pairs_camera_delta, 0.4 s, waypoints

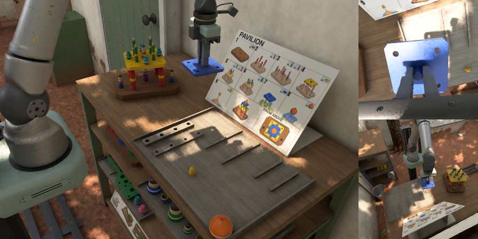R 75 -186 960, 0 81 58, 40 53 -74, 15. Base. Camera 1533, 0 -81 -59

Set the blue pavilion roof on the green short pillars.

position x=-100 y=-91 z=+88 rotation rx=+0.1 ry=+3.8 rz=+2.9 grip=-15 | base forward=+0 left=+0 turn_left=+0.0
